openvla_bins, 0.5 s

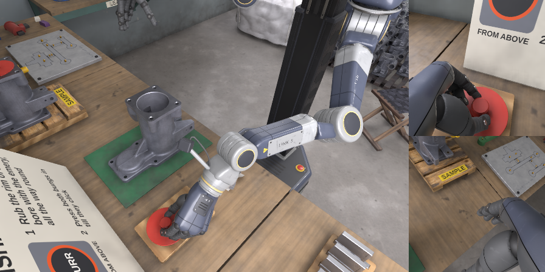R -205 -343 776, 15 87 47, -93 -5 37, 96, tips 15 -12 123, 21 106 124, 4 106 125, -13 107 122, -28 104 102. L -88 202 585, -61 47 64, 16 -72 68, 13, tips 15 -26 125, 15 -65 126, 6 -43 75, -10 -40 66, -21 -39 60. Camera 602, 0 -68 -73

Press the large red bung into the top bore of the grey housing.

128 128 128 128 128 128 255 128 128 128 128 128 128 128 128 128 128 128 128 128 128 128 128 128 128 128 128 128 0 130 114 123 131 141 123 128 128 125 128 128 124 129 127 124
